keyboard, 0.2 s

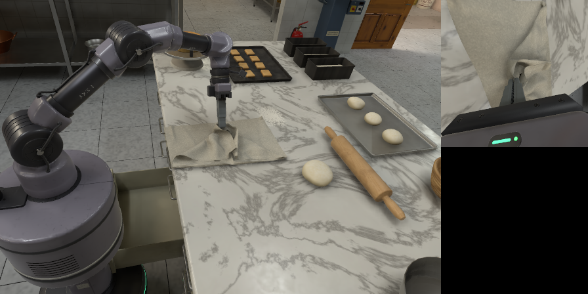R 59 608 831, 11 89 -43, 22 -45 -87, 2. Camera 1533, 6 65 76, 100 -9 0

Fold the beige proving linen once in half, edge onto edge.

> a2 f14 w6 x2
